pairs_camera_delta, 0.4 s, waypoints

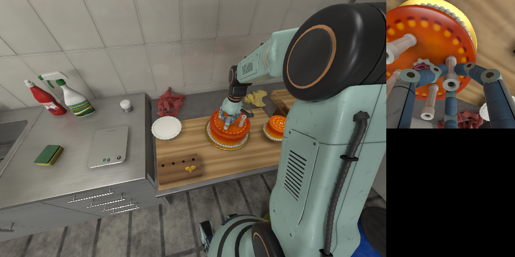R 173 -34 699, 0 62 78, -98 17 -13, 14, tips 0 -14 146, 13 8 146, -13 8 146. Base. Camera 686, 0 -62 -79

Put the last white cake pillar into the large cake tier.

position x=+1 y=+0 z=+1 grip=+14 thumb thumb_x=+0 thumb_y=-10 thumb_z=+0 index index_x=+8 index_y=+5 index_z=+0 middle middle_x=-8 middle_y=+5 middle_z=+0 | base forward=+0 left=+0 turn_left=+0.0
